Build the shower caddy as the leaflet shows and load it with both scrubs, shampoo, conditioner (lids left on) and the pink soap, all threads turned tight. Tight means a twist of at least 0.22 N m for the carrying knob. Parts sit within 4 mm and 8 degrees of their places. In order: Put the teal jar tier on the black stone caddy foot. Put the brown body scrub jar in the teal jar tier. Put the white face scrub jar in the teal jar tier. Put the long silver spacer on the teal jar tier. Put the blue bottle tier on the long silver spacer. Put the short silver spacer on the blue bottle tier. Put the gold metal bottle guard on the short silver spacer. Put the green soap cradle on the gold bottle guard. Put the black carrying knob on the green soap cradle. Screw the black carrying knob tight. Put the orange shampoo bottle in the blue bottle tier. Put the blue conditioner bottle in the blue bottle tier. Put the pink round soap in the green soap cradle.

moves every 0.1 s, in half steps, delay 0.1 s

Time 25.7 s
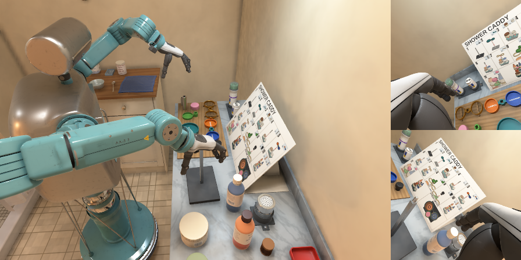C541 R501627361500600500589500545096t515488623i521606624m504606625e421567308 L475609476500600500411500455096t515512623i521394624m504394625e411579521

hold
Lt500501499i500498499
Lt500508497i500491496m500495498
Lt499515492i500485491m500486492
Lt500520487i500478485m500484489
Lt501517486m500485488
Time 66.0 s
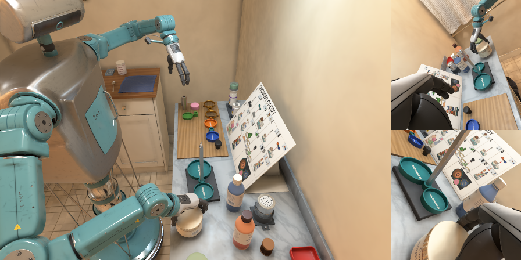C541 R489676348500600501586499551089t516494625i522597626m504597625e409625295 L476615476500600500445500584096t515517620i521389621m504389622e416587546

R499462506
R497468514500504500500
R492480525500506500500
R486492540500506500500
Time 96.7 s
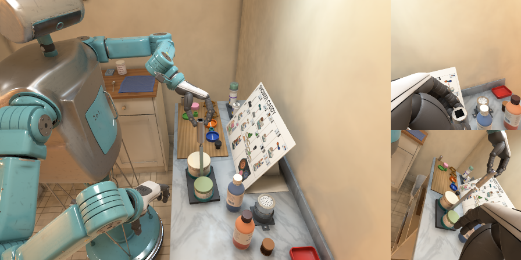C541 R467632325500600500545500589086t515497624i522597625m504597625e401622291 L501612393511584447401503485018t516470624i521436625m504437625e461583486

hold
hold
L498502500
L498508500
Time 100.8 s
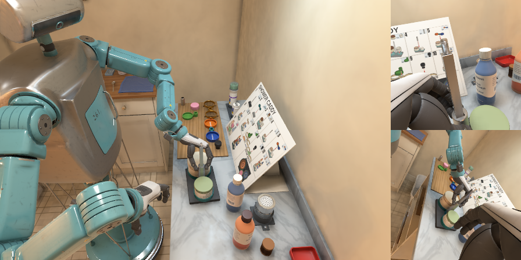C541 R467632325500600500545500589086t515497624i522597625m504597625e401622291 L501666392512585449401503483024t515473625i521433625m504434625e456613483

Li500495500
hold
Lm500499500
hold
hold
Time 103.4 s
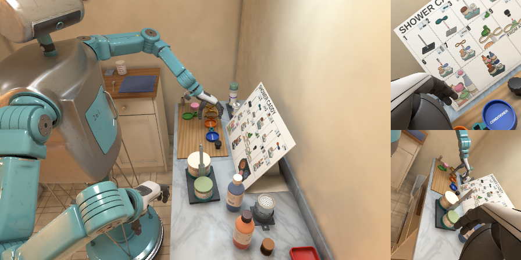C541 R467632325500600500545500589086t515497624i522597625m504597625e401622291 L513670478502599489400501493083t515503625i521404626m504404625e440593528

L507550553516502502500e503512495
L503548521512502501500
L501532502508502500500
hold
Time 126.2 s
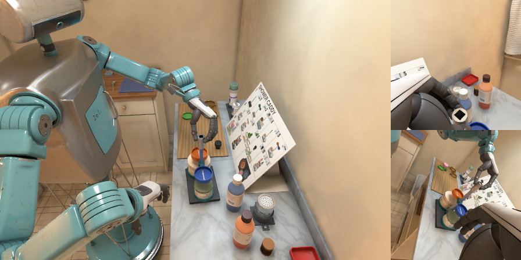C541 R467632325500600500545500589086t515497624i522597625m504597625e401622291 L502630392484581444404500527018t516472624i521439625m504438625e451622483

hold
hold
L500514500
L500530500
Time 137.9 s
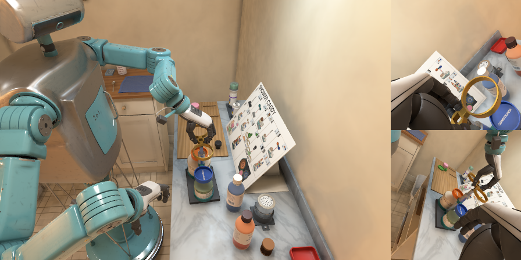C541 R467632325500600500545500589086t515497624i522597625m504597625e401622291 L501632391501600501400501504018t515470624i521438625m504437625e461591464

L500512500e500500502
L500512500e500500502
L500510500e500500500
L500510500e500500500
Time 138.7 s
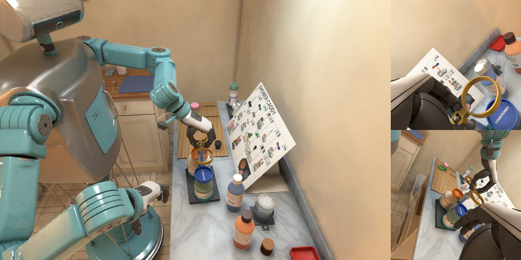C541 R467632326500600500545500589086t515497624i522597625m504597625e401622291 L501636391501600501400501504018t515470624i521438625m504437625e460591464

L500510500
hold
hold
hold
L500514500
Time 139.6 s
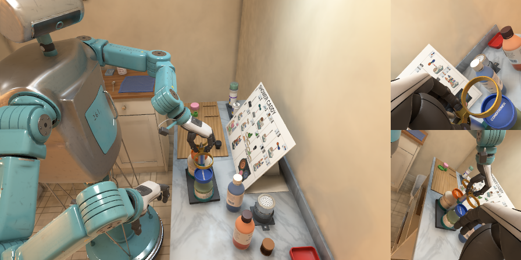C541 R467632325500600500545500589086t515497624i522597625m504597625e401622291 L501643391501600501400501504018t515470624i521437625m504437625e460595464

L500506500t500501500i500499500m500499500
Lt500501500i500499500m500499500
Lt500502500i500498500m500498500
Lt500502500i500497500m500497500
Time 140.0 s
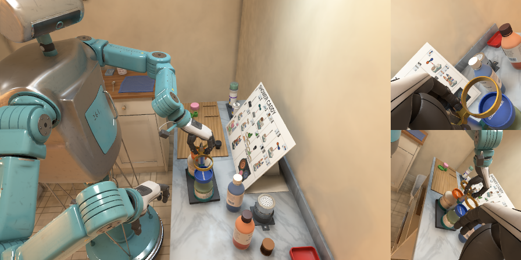C541 R467632325500600500545500589086t515497624i522597625m504597625e401622291 L501644391501600501400501504021t515472624i521436625m504435625e460596464

Lt500506500i500494500m500493500
Li500493500m500493500
Lt500505500
Li500497500
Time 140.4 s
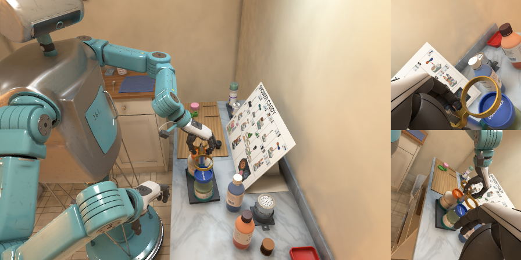C541 R467632325500600500545500589086t515497624i522597625m504597625e401622291 L501645391501600501400501504033t515477624i521430625m504428625e460596464

hold
Li500499500
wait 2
L500474500
L500446502
L504426517498506500500e510452527
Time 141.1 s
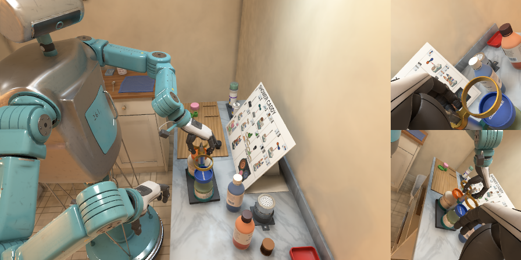C541 R467632326500600500545500589086t515497624i522597625m504597625e401622291 L501643391501600501400501504036t515479624i521427625m504427625e460595464

L510426540500514500500t500501500i500499500m500499500e511438552
L519454571500522500500e508454589
L523490595500526502500
L524516607500530502500
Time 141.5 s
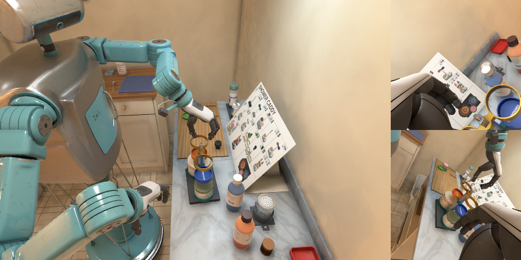C541 R467632325500600500545500589086t515497624i522597625m504597625e401622291 L504629402501600500401501515038t515480624i521426625m504427625e462585480

L522524607500530500500
L519530604500530500500
L515532603500530502500e466514601
L513536604501528502500
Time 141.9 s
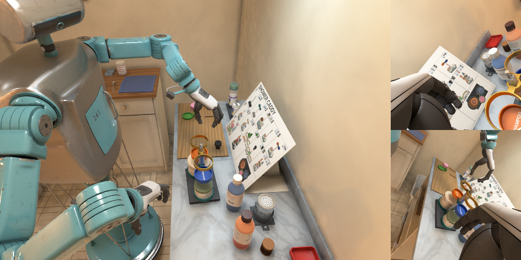C541 R467632326500600500545500589086t515497624i522597625m504597625e401622291 L508634421501600500406501533038t515480624i521426625m504426625e458589498

L510538606502528500500
L507542603500528500500
L505540602500528500500
L501544601500528500500
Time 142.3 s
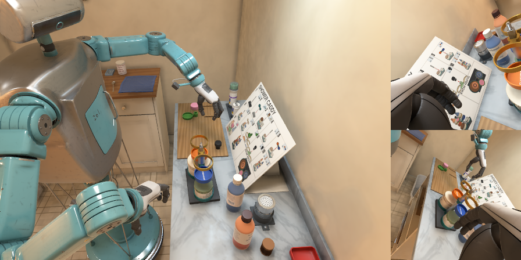C541 R467632326500600500545500589086t515497624i522597625m504597625e401622291 L510641443501600500415501552038t515480624i521426625m504426625e449592517

L495544602500526500500e450508558
L491544601500526500500
L485542601502526500500
L481542600502526500500
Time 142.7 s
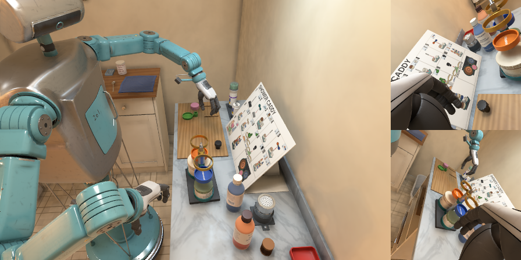C541 R467632326500600500545500589086t515497624i522597625m504597625e401622291 L508652467501600499428501569038t515480624i521426625m504426625e436596532

L477542599500524500500
L471542598500524502500
L467538599502524500500
L463538598502524500500
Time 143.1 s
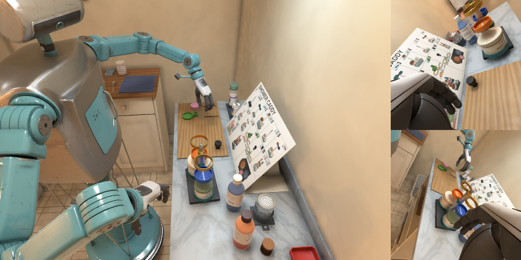C541 R467632326500600500545500589086t515497624i522597625m504597625e401622291 L504659485500600499439501579038t515480624i521426625m504426625e429598537

L460540593500524500500
L462552583500526500500
L470562569502526500500e492518500
L481566541502522500500e509522490
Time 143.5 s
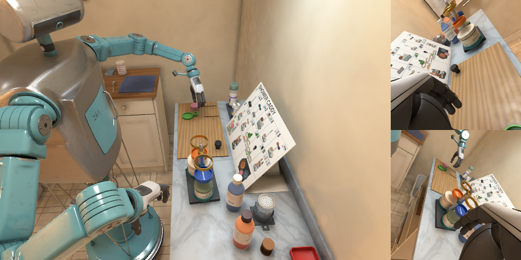C541 R467632326500600500545500589086t515497624i522597625m504597625e401622291 L496668504500600499453501588038t515480624i521426625m504426625e421601541

L494558515500516500500e517524484
L498536501500510500500
hold
hold
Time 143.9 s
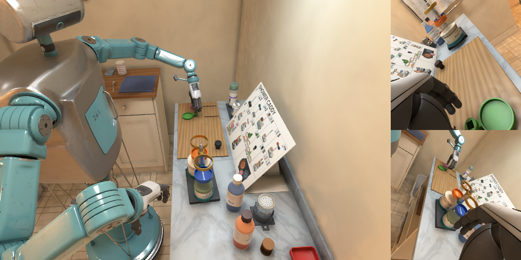C541 R467632325500600500545500589086t515497624i522597625m504597625e401622291 L494679509500600499464501593038t515480624i521426625m504426625e423606539

hold
hold
L502520499
L502540499t500498500i500503500m500503500
L500546498502500500500i500502500m500501500
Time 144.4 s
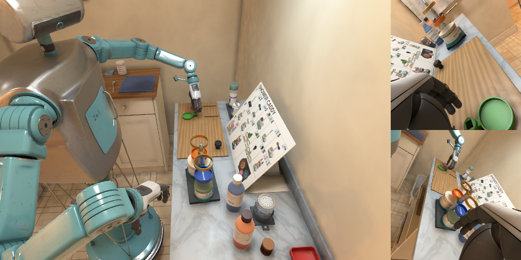C541 R467632325500600500545500589086t515497624i522597625m504597625e401622291 L494681509500600500465500594038t515480624i521426625m504426625e423606538

L502536500t501494499i500504499m500502499
L500520500t500501500i500501500m500501500
Lt500498500i500503500m500502500
Lt500500501i500500501
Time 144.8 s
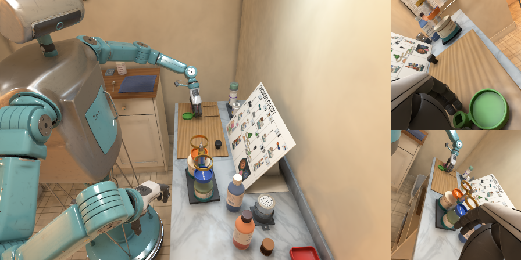C541 R467632325500600500545500589086t515497624i522597625m504597625e401622291 L494688509500600501465499594032t516476624i521430625m504429625e425610536

Lt500498500i500501500
Lt500494499i500504499m500502499
Lt500496500i500506500m500505500
hold
Lt500498501i500504501m500504501
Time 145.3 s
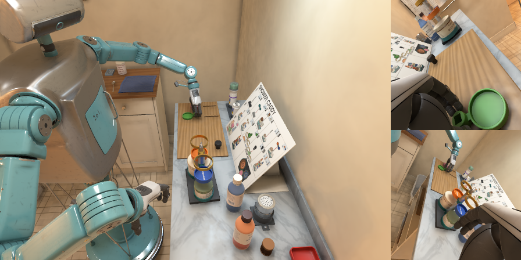C541 R467632325500600500545500589086t515497624i522597625m504597625e401622291 L494688509500600501465499594025t515473624i521434625m504432625e425610536

Lt500497500i500506500m500505500
Lt500499500i500504500m500505500
Lt500501500i500501499m500505500
Lt500498500i500504499m501500500
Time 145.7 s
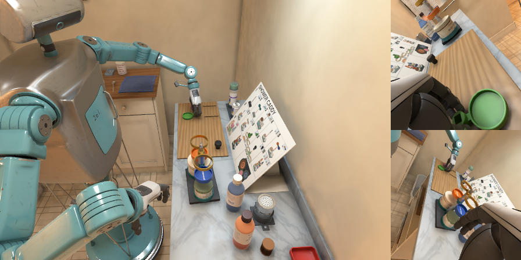C541 R467632325500600500545500589086t515497624i522597625m504597625e401622291 L494688509500600501465499594020t515473625i521438626m504438625e425610536

Lt500492498i500506498m500500499
Lt501488497i500508498m500501499
Lt501486496i499509497m500503498
Lt501488497
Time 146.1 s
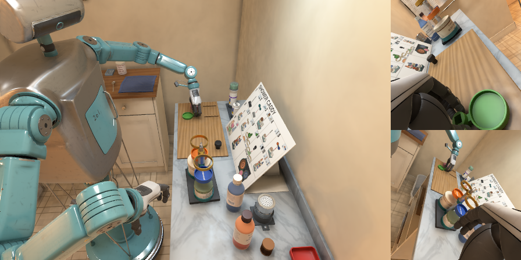C541 R467632325500600500545500589086t515497624i522597625m504597625e401622291 L494688509500600501465499594018t515472624i521439626m504438625e425610536

hold
hold
L500476498
L500450492
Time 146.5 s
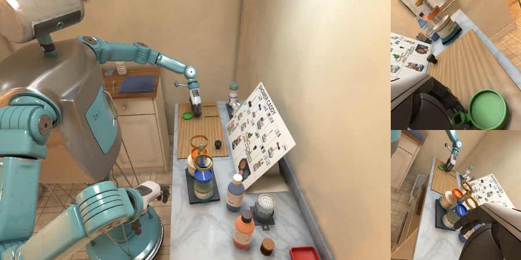C541 R467632325500600500545500589086t515497624i522597625m504597625e401622291 L494688509500600501465499594018t515471624i521439626m504438625e425610536

L500432469
L500430442
L499434421e509468506
L500440411500502502500
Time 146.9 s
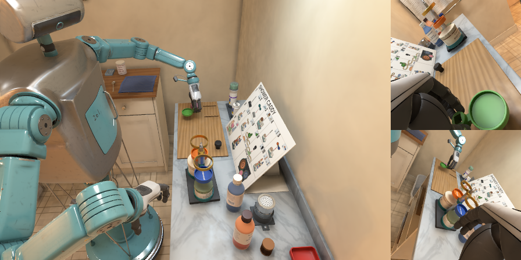C541 R467632326500600500545500589086t515497624i522597625m504597625e401622291 L494674501500600501465499594018t515472624i521439626m504438625e423603539

L500440409
L500442409
L501442407
L501444407
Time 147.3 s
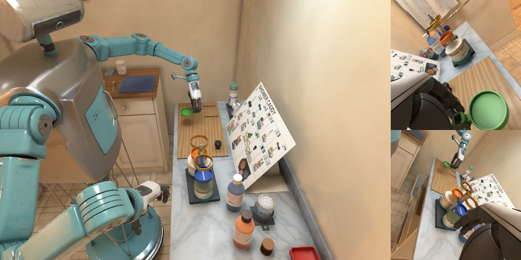C541 R467632326500600500545500589086t515497624i522597625m504597625e401622291 L494663485499600501466499594018t515472624i521439626m504438625e426600538

L503442408498502501500e539482475
L503442408e545478470
L505444408e546478466
L505444408e547478460
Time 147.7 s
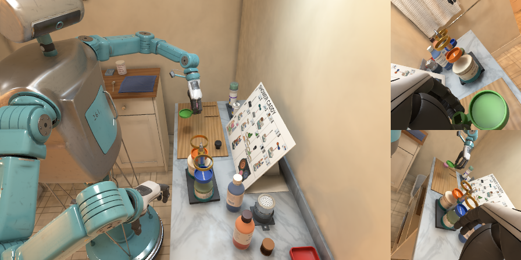C541 R467632326500600500545500589086t515497624i522597625m504597625e401622291 L494650463499600500467500594018t515472624i521439626m504438625e437595531

L507444409
L505444406
L508448405498502501500
L508450403
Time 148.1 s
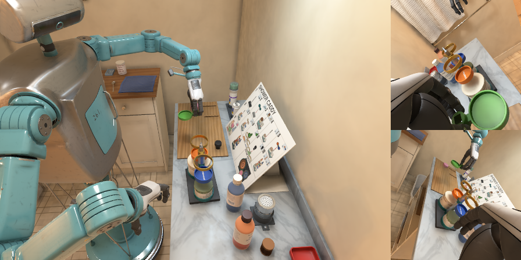C541 R467632326500600500545500589086t515497624i522597625m504597625e401622291 L495638443499600500467500594018t515472624i521439626m504438625e447591521

L508454403e547472429
L509458401500502500500e544470423
L509462401e539474419
L509464399e534478414
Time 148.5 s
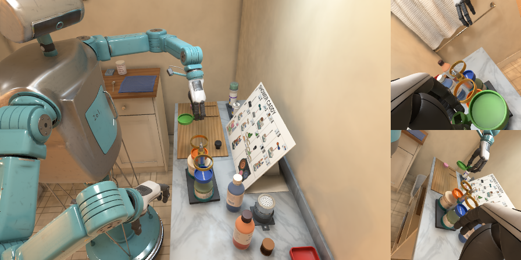C541 R467632326500600500545500589086t515497624i522597625m504597625e401622291 L497630425498600499468500595018t515472624i521439626m504438625e454586509

L510466397t502488497m500503500e530478408
L510472397498502500500e524482405
L511484402
L510498414
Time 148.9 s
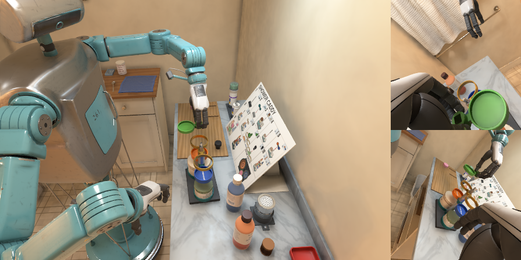C541 R467632326500600500545500589086t515497624i522597625m504597625e401622291 L499623404497600500469500595018t515472624i521439626m504438625e461582490

L506518446498500500500
L502532478
L500526498
L500510502500502500500
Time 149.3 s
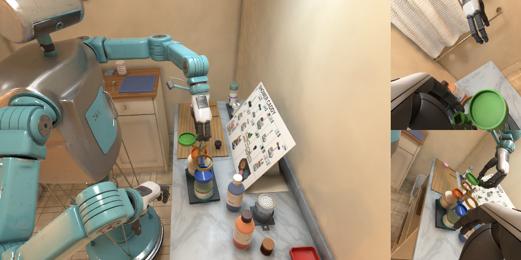C541 R467632325500600500545500589086t515497624i522597625m504597625e401622291 L500627392497600499469500595018t516472624i521439626m504439625e462584478

hold
hold
hold
hold
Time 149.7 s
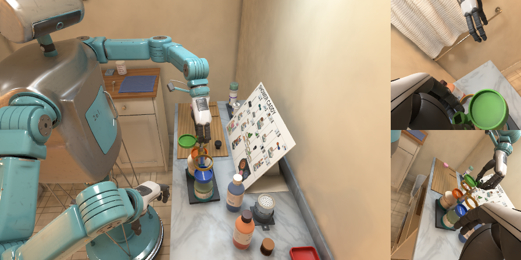C541 R467632326500600500545500589086t515497624i522597625m504597625e401622291 L500627392497600499470500595018t516472624i521439626m504439625e462584478

L502502500
L502508500
L502512500500500498500
L502512500
L500510500500500498500
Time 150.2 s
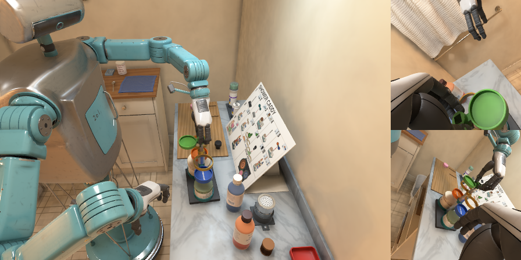C541 R467632326500600500545500589086t515497624i522597625m504597625e401622291 L501629392498600499470500595018t516472624i521439626m504439625e462585478

L500512500
L500512500
L500512500
L500512500
